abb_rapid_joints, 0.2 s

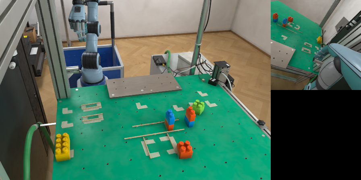R joints 15 -40 1 116 4 66 -2, 509 -32 301, 0 5 -100, 98 -21 -1, 96, tips 18 -1 148, 28 112 149, 7 112 149, -12 48 79, -25 46 71. Camera 1792 -42 815, -78 20 -59, 23 97 3
MoveAbsJ [14.8,-39.5,1.2,116.0,4.4,66.1,-2.3], vmax, fine, tool0;
g_MoveTo 95.5;
Set_thumb [18.0,-1.0,148.4];
Set_index [28.0,112.4,149.4];
Set_middle [7.1,112.2,149.1];
Set_ring [-11.8,47.6,78.8];
Set_little [-25.0,46.2,70.9];

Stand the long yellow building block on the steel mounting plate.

MoveAbsJ [3.0,-38.8,1.6,115.7,-4.2,64.5,13.3], vmax, fine, tool0;
g_MoveTo 95.7;
Set_thumb [18.1,-1.1,148.4];
Set_index [28.0,111.8,149.4];
Set_middle [7.1,112.4,149.1];
Set_ring [-11.9,48.4,78.8];
Set_little [-24.6,46.2,70.9];
